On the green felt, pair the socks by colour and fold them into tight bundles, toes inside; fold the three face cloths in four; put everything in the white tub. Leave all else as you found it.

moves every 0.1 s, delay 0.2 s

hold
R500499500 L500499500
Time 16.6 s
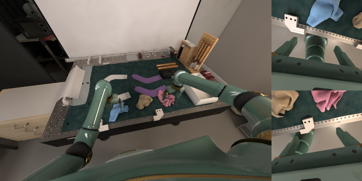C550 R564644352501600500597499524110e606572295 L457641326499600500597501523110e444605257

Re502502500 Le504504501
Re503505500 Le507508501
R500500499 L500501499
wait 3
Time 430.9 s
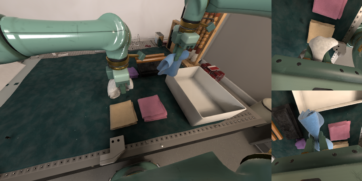C550 R546561354498600507523508403013e600507299 L483576314499600502526502403018e417518285

B502489501
B501489501
B501490500
B501491500
B502491500
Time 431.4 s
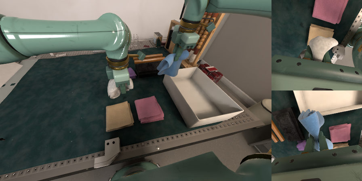C550 R546561354498600507523508403013e600507299 L483577314499600502526502403018e417518285

B502492501
B501493501
B500494500
B501496500
B501497500
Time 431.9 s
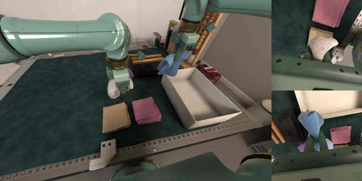C550 R546561354498600507523508403013e600507299 L483576314499600502526502403018e417518285

hold
hold
B500499500
B500497500
B501496500
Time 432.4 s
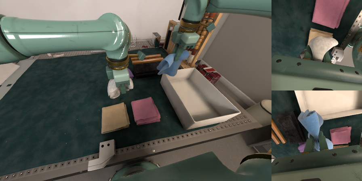C550 R546561354498600507523508403013e600507299 L483576314499600502526502403018e417518286

B501495500
B501494500
B501492501
B501491501
B501491500
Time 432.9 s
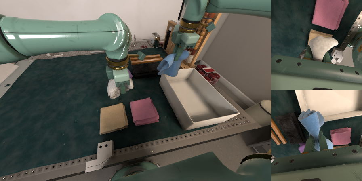C550 R546561354498600507523508403013e600507299 L483576314499600502526502403018e417518286

B502490500
B502490501
B502489501
B502489500
B502489500
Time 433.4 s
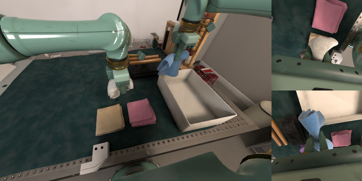C550 R546561354498600507523508403013e600507299 L483577314499600502526502403018e417518285

B501490500
B501490501
B501490501
B502491500
B502492500
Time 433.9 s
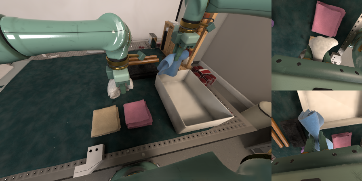C550 R546561354498600507523508403013e600507299 L483576314499600502526502403018e417518285

B501493500
B500495500
B501496500
B501497500
hold
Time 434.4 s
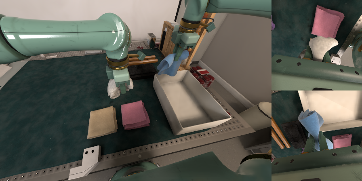C550 R546561354498600507523508403013e600507300 L483576314499600502526502403018e417518286

B500497500
B501491501
B502485501
B502487501
hold
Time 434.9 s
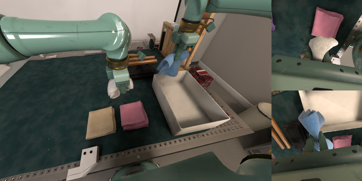C550 R546561354498600507523508403013e600507300 L483576314500600502526502403018e418518286

hold
hold
hold
hold
hold
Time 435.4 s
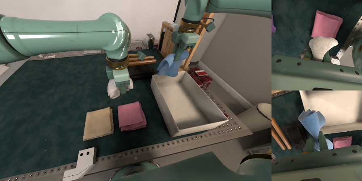C550 R546561354498600507523508403013e600507299 L483576314500600502526502403018e417518285

hold
hold
hold
hold
hold
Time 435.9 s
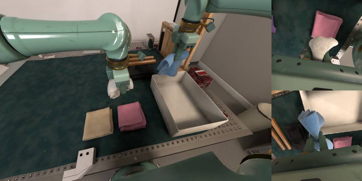C550 R546561354498600507523508403013e600507299 L483576314499600502526502403018e417518285

hold
hold
hold
hold
hold
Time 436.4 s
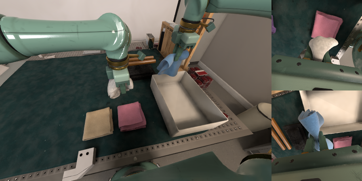C550 R546561354498600507523508403013e600507299 L483576314499600502526502403018e417518285

hold
hold
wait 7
R505509500497500499500
R510519500494501498500
R511525500492501498500
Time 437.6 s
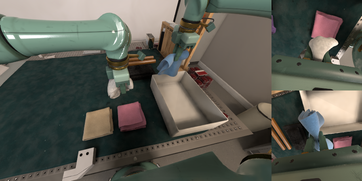C550 R546562354498600507523507403013e600507299 L483576314499600502526502403018e417518285

R510523500493500498500
R509522500494500498500
R507521500495501499500
R505520499497501499500
R504519499498500499500
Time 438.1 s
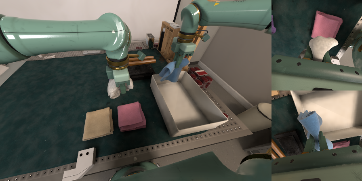C550 R552575355501600494522494403013e599513303 L483576314499600502526502403018e417518285

R503518499
R501518499
R500518499
R499517500
R500516500
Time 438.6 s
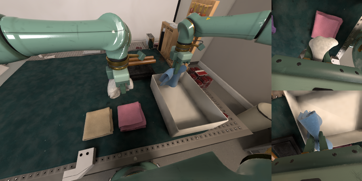C550 R553585355502600492522492403013e599517304 L483576314499600502526502403018e417518285

R500516499
R501516495502500501500
R502515491504500501500
R503514486508500502500
R504513483510500502500
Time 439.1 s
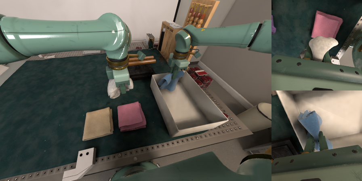C550 R553594353501600495522495403013e601522304 L483576314499600502526502403018e417518285

R505512481511500503500
R505512481510500503500
R504513483509500503500
R503513486508500502500
R502513488508500502500
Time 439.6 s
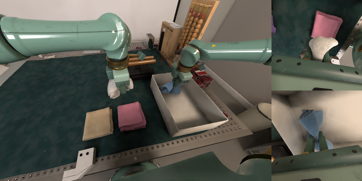C550 R555601344497599512521513403013e613527295 L483576314499600502526502403018e417518285

R503512488508500502500
R502512487507500502500
R502511488507500502500
R501511488507500501500
R502510489507500501500
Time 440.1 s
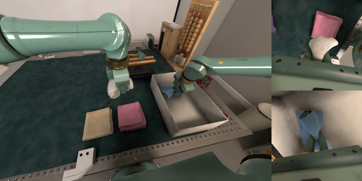C550 R556608338494597525520526406013e619532289 L483576314499600502526502403018e417518285

R502510490506500501500
R502510490506500502500
R502509491505500501500
R502508492505500501500
R502505495
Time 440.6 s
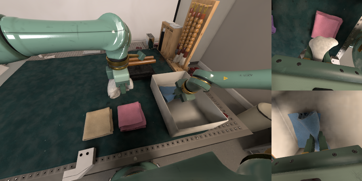C550 R557613333492593535520536409013e623536284 L483576314499600502526502403018e417518285

hold
hold
hold
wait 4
R501499497500500500514
R502498493500500500530
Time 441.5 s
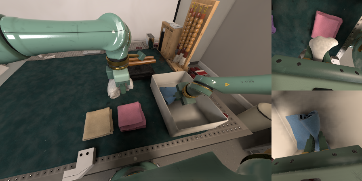C550 R558614332491592537520538410013e624537282 L483576314499600502526502403018e417518285

R503498491
R502499492499500500509
R501498494
R501497496499500500500
R501495496498500499500
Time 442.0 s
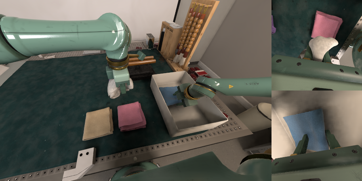C550 R559614328491593536520537409052e626537280 L483576314499600502526502403018e417518285

R500492496497500499504
R500488497497500499500
R501486498497500499500
R501482498496500499500
R501479498495501499500
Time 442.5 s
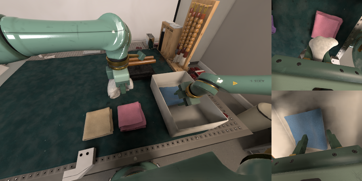C550 R559609327493594532520533408056e626536279 L483576314499600502526502403018e417518285

R502476500494503500500
R504473502494506500500
R507470504493510501500
R509467506492514501500
R509467507492516502500
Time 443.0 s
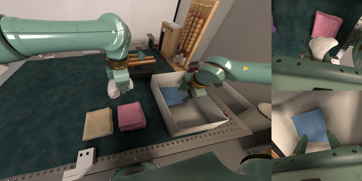C550 R561596327495597523512523404056e626533278 L483576314499600502526502403018e417518285

R508469507493516501500
R507473507494515501500
R507476508495514501500
R507478508496514501500
R507479508496514500500
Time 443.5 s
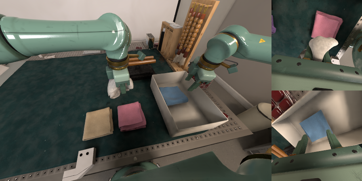C550 R566581331496599512485511402056e625529280 L483576314499600502526502403018e417518285

R507480508496513500500
R507481509497513500500
R507482509498514500500
R507483509498514500500
R506485510498514500500
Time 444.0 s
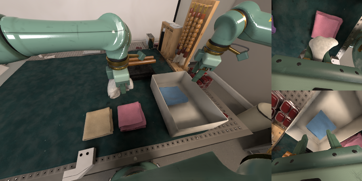C550 R569571336498600506461505408056e623525282 L483576314499600502526502403018e417518285

R505488510499513500500e495490504
R503493506500508500500
hold
hold
R500500499500500500500
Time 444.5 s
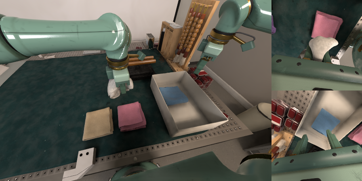C550 R572566340498600505445503416056e621522284 L483576314499600502526502403018e417518286

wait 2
B499498495
B497493481
B494487463
B492483449
B491482445
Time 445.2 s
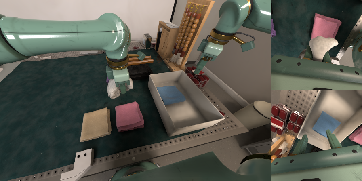C550 R572566340499600504445503416056e622522284 L484577314500600502526502403018e418518285

B492484452
L498500499500500500504 B495489467
B498495485
hold
hold
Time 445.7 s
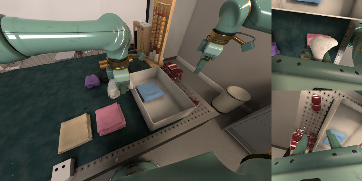C550 R571566340498600505445503416056e620522284 L483577314499600502526502403017e417518286

hold
hold
R500499500
hold
hold
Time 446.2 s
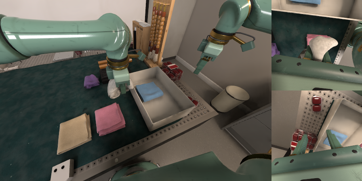C550 R572566340498600505445503416056e621522284 L483577314499600502526502403017e417518285

hold
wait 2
L513500499500499499500
L527500499501498497500
L533500498502497497500
L531500498502497497500
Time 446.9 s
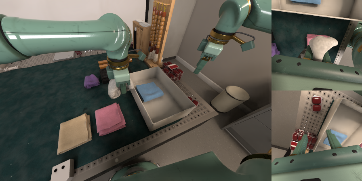C550 R572566340498600505445503416056e621522284 L487577313500600501527501404017e422518287

L529500498501497497500
L530501498501497496500
L529502498501498496500
L528503496501498497500
L527505495501497497500
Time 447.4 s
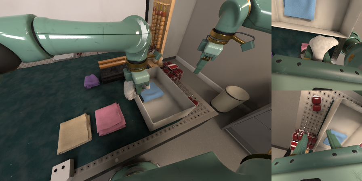C550 R572566340498600505445503416056e621522284 L503577313505600504533502405017e433518289

L529507495501497497500
L530510495501497498500
L529513495501498498500
L523515495501498498500
L516517496
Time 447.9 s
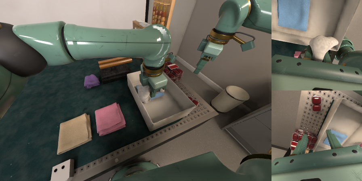C550 R572566340498600505445503416056e621522284 L518581311509599505537502407017e445521290

L509519498
L504522499
L502524498
L501526498
L501526499
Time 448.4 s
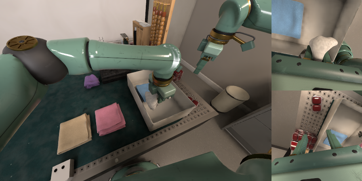C550 R572566340498600505445503416056e621522284 L524592310510599506539502408017e449528290

L500526499
L500524499
L500520500
L500518500
L500518500
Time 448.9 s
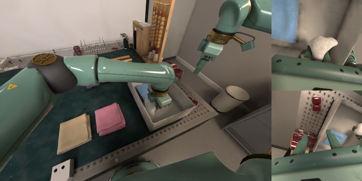C550 R572566340498600505445503416056e621522284 L525605309510599506539502408017e450537291

L500517499
L500516499500500501500
L500514500
L500512500
L499507500
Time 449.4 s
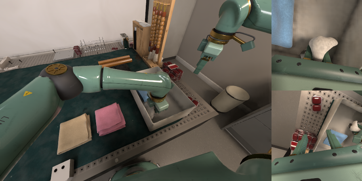C550 R572566340498600505445503416056e621522284 L525614309510599506539502408017e451541291

hold
hold
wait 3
L501499500
hold
hold
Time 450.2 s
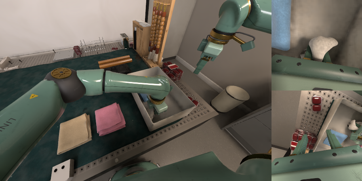C550 R572566340498600505445503416056e621522284 L525617310509599506539502408017e452544290

hold
L499500500499500501514
L499501500499500502540
L500501500499500502528
L500501500500500501532
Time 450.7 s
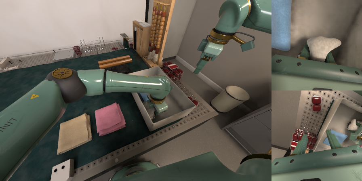C550 R572566340498600505445503416056e621522284 L525617310508600505539502408058e453544290

hold
L499499499
hold
L500499500500500500516
L500499500
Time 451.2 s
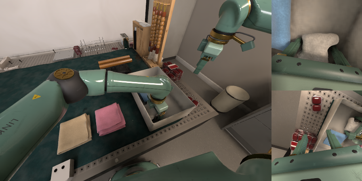C550 R572566340498600505445503416056e621522284 L525618310507600505539502408090e453544290

L501497500
L501492500
L500486499
L500478499500500499500
L500473500
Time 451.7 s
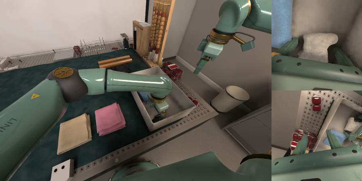C550 R572566340498600505445503416056e621522284 L525615310507600505539502408106e453542290

L499470499500500499500
L498471499501500499500
L497473499
L496475499
L494475499
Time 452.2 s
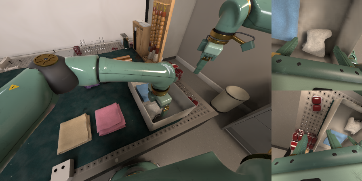C550 R572566340498600505445503416056e621522284 L524600310509599506539502408106e450533291

L493476498
L492476497
L490476497
L489475497
L489477497
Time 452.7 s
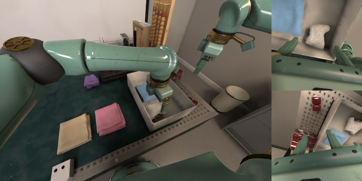C550 R572566340498600505445503416056e621522284 L520588309509599506539502408106e445525290

L493486498
hold
L500499500
hold
L497499499
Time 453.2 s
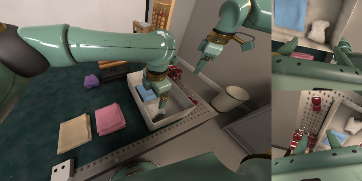C550 R572566340498600505445503416056e621522284 L517581308509599506539502408106e442521290

L485495499500500501500
L471490499500501502500
L463487498
L461487498500502502500
L462488499500502502500
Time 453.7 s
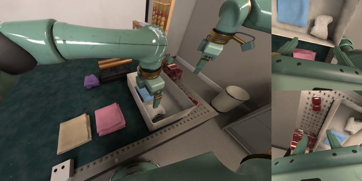C550 R572566340498600505445503416056e621522284 L508578308508600506538503408106e433518289

L462490498500502502500
L461491497500501502500
L461492495500501502500
L462493495500502502500
L461494495500502503500
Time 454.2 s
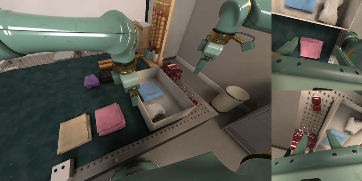C550 R572566340498600505445503416056e621522284 L488573307505600507535504407106e416514284

L461496495500502503500
L460497494499502502500
L459497494499502502500
L459496494500502502500
L459496494500502502500
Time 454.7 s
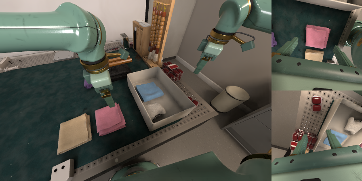C550 R572566340498600504445503416056e621522284 L468571304503600506532505405106e399514275

L459497493500502502500
L458497492500502502500
L457498492499502502500
L457498492499502502500
L458499492499503502500
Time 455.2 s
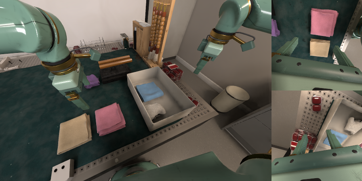C550 R572566340498600505445503416056e621522284 L446569301500600507528506404106e383516262

L458499491500503502500
L460500491500502502500
L474500494
hold
hold
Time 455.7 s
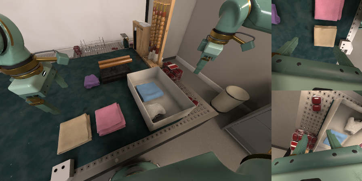C550 R572566340498600505445503416056e621522284 L427569297499600507524507403106e372520248

hold
B500501501
B500505510
B500514526
B501523543
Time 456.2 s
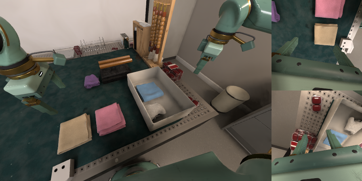C550 R571566340498600505445503416056e620522284 L426569297498600506524506403106e372519248

B501531556
L497500499 B500534564
B499534563
B500531557
B501524544
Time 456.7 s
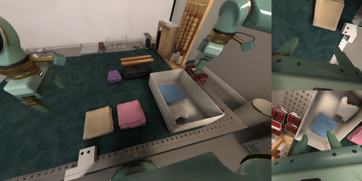C550 R572566340499600504445503416056e621521284 L426569297498600506524506403106e372519248

B501515527
hold
hold
hold
hold
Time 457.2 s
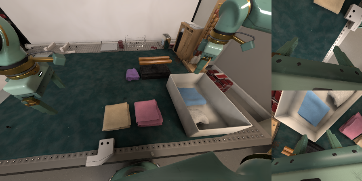C550 R572566340499600505445503416056e621521284 L426569297498600506524507403106e372520248

hold
hold
hold
R482502494500505500500 L491499495
R463505489500509500500 L481499491
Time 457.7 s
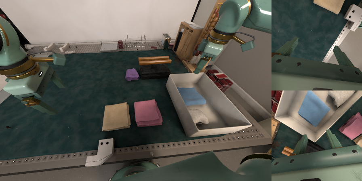C550 R572566340498600505445503416056e621522284 L426569297498600506524506403106e372519248

R454505486500511500500 L476500488
R455505486499511500500 L477500488500500499500
R457506486499511500500 L479500489
R457506486499511500500 L479500490
R458505486500511500500 L480500490
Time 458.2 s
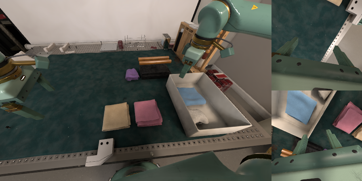C550 R553569334500600504433503426056e615520291 L417569292499600506524506403106e368522240

R459505487500510500500 L481499490
R460506487500510501500e472496520 L483498491
R460507486499509501503 L483498492
R460508486500509500500 L484499493
R460509487500509499496 L485499493
